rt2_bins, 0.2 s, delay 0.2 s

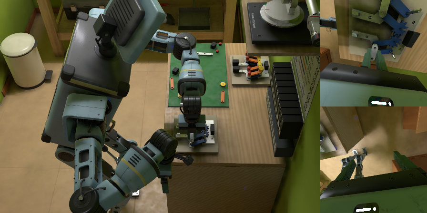R 329 -383 221, 0 0 -100, 0 -100 0, 110. L 421 -90 67, 0 0 -100, 100 0 0, 15. Base. Camera 417 -1182 1563, -7 64 -76, 100 5 -5

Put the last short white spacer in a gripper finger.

0 128 128 128 128 128 128 0 128 128 121 128 128 128 255 128 128 128
